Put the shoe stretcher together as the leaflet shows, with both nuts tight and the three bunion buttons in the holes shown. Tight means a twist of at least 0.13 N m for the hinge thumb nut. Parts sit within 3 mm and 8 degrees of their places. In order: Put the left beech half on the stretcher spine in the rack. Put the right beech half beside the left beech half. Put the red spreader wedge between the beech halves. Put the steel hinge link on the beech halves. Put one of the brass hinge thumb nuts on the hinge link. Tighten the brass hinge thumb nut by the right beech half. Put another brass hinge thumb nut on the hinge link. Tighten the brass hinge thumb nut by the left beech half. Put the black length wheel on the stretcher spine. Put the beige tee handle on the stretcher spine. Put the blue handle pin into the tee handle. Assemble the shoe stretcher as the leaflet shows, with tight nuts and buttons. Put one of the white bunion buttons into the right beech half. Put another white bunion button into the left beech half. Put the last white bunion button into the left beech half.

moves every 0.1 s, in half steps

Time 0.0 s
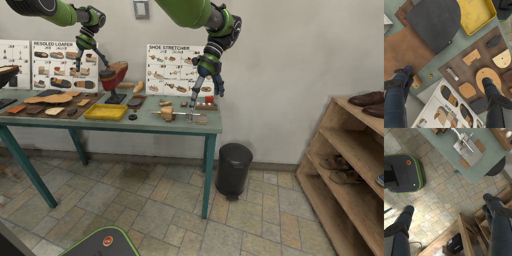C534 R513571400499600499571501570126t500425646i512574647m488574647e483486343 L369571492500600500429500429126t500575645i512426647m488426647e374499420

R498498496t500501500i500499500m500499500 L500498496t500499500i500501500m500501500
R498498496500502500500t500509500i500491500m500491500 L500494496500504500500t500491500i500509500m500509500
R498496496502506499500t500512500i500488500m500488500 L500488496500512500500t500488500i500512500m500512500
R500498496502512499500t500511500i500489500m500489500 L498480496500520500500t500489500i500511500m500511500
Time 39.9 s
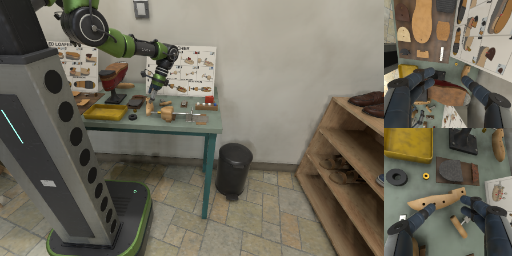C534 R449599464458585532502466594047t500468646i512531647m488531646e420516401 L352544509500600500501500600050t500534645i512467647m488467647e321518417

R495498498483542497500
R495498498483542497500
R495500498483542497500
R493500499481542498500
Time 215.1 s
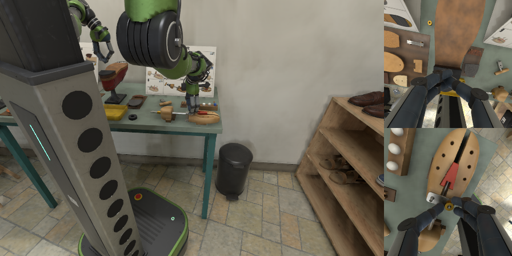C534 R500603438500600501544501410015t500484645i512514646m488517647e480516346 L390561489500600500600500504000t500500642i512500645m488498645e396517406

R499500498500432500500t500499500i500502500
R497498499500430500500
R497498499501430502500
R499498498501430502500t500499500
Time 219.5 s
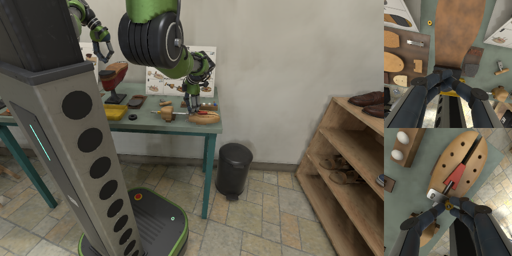C534 R500603438500600501552501415007t500487645i512511647m488510646e480517348 L390561489500600500600500504000t500500642i512500645m488498645e396517406

R503500501500554500500
R503500501502538499500
R500498500502518499500
hold
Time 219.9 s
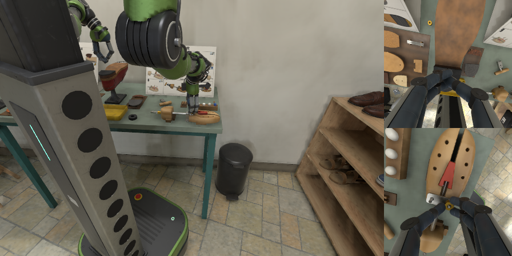C534 R500603438500600501533501406007t500487645i512511647m488510646e480516345 L390561489500600500600500504000t500500642i512500645m488498645e396517406

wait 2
Rt500504498i500495498m500497499
Rt500501500i500499500m500499500
Rt500499500i500501500m500501500
Rt500497500i500503500m500503500
Rt500496500i500504500m500504500
Rt500495500i500506500m500506500
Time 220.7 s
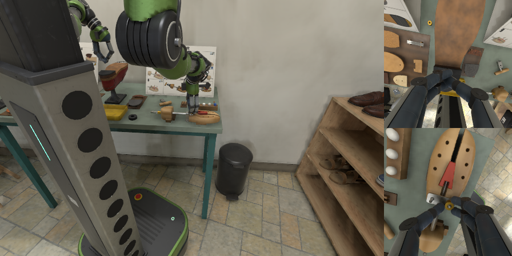C534 R500603438500600501533501406013t500484645i512515647m488513647e480516345 L390561489500600500600500504000t500500642i512500645m488498645e396517406

Rt500497500i500504499m500506500
Ri500502499
Rm500501500
hold
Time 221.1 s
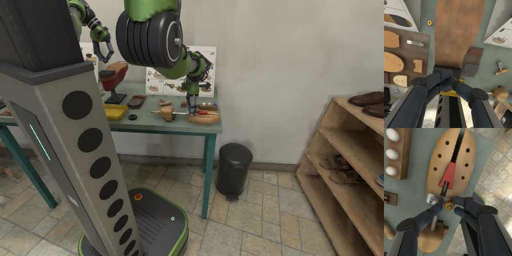C534 R500603438500600501533501406020t500481645i512518647m488518647e480516345 L390561489500600500600500504000t500500642i512500645m488498645e396517406

R499500498500490500500
R498502496500466500500
R501500497500446500500
R499500498500434500500
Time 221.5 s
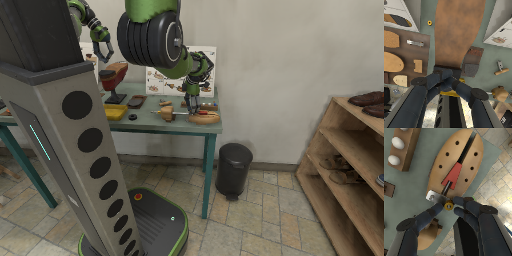C534 R500603438500600501553501415019t500481645i512518647m488518647e480517346 L390561489500600500600500504000t500500642i512500645m488498645e396517406

R499498498500430500500
R499500498500430500500
R499500498500430500500
R499500498498430501500
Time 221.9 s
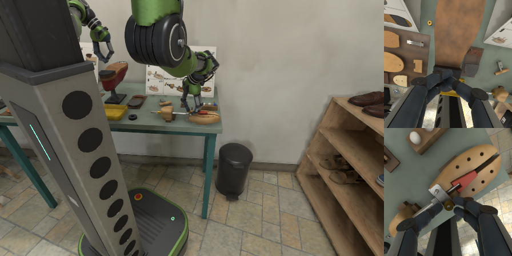C534 R500603437500600501584501446019t500481645i512518647m488518647e481518352 L390561489500600500600500504000t500500642i512500645m488498645e396517406

R499498498498430501500
R499498498498430501500
R499498498500430500500
R499498498500432500500
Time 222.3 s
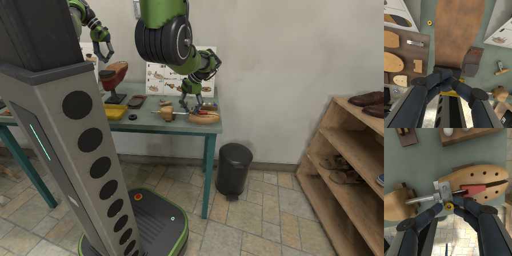C534 R499603437500600501599500486019t500481645i512518647m488518647e484518359 L390561489500600500600500504000t500500642i512500645m488498645e396517406

R498498496498432501500
R499498498498432501500
R500500496498430501500
R501498497500430500500
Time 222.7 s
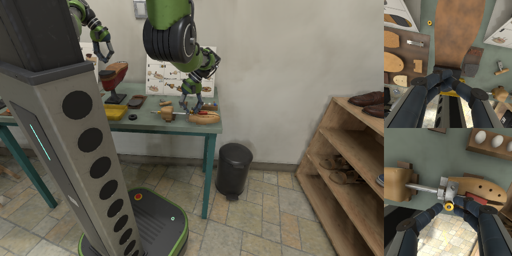C534 R499603436499600501596501529019t500481645i512518647m488518647e487518365 L390561489500600500600500504000t500500642i512500645m488498645e396517406

R501498497498442501500
R500498500500464500500
hold
hold
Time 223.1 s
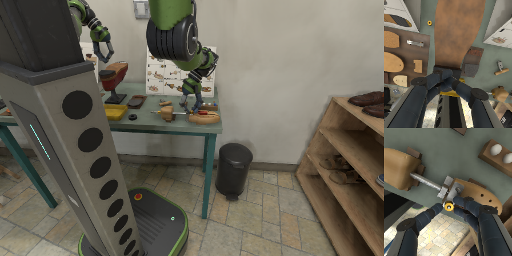C534 R499603436499600500587501549019t500481645i512518647m488518647e488518368 L390561489500600500600500504000t500500642i512500645m488498645e396517406

hold
Rt500503500i500497500m500496500
Rt500505500i500495500m500495500
Rm500495500
Rt500505500i500495500m500495500
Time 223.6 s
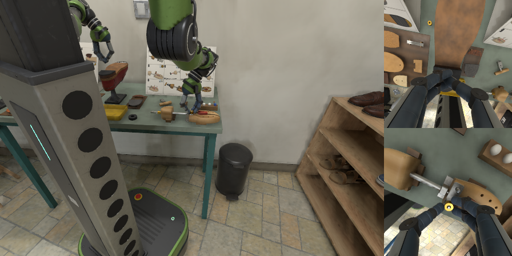C534 R499603436499600500587501549012t500485646i512514647m488514647e488518369 L390561489500600500600500504000t500500642i512500645m488498645e396517406

Rt500499500i500495500m500497500
Rt500499500i500495500m500500499
R501500497500502500500i500495500
R499500498500512500500t500506498i500498499m500496498
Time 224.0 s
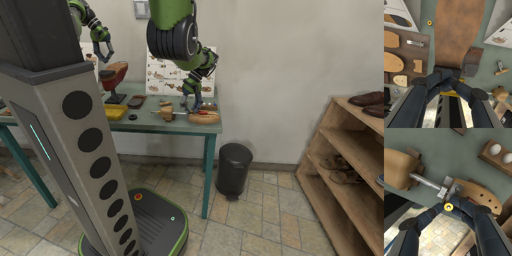C534 R500603436499600500588501548011t500484646i512510647m488513646e488518369 L390561489500600500600500504000t500500642i512500645m488498645e396517406

R499498498500522500500t500510497i500496498m500492498
R499498498500532500500t500508497i500498498m500494499
R499498498500534500500t500508497i500497498m500494498
R499498498500536500500t500508497i500496498m500493498
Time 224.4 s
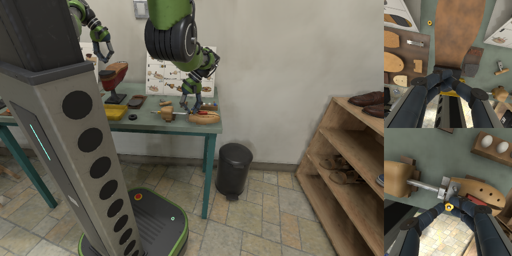C534 R499603437499600500595501531008t500486645i512510646m488512647e488518367 L390561489500600500600500504000t500500642i512500645m488498645e396517406

R499498498500534500500t500509497i500495498
R499498498500534500500t500508497
R499498498500534500500m500493497
R499498498502536499500m500492497
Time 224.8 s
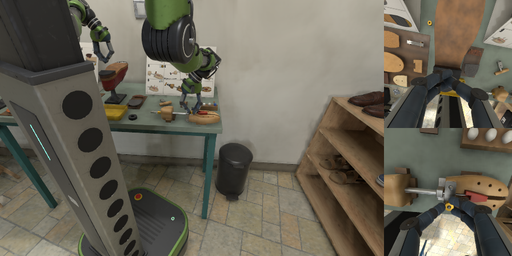C534 R499603437499600500600501510007t500487645i512510646m488512647e487518364 L390561489500600500600500504000t500500642i512500645m488498645e396517406

R499498498502536499500
R499498498501534502500
R499498498501534502500
R499500498500534500500
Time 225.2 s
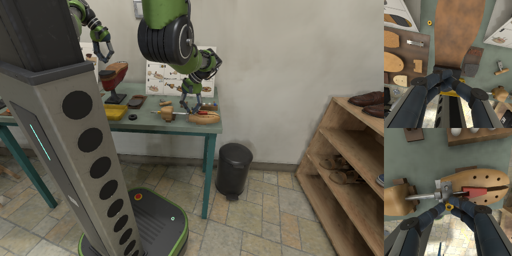C534 R499603437499600500599501488007t500487645i512510646m488512647e485518361 L390561489500600500600500504000t500500642i512500645m488498645e396517406

R499500498502536499500
R499498498502536499500
R498498496500534500500
R498498496500534500500
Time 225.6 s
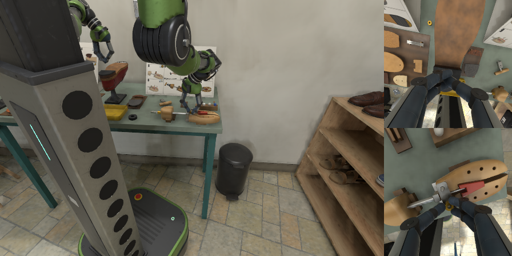C534 R499603437499600500594501467007t500487645i512510646m488512647e484518357 L390561489500600500600500504000t500500642i512500645m488498645e396517406

R499498498500534500500t500509497i500495498m500491496
R499498498502536499500t500507497
R499500498502534499500
R499498498502534499500m500492497
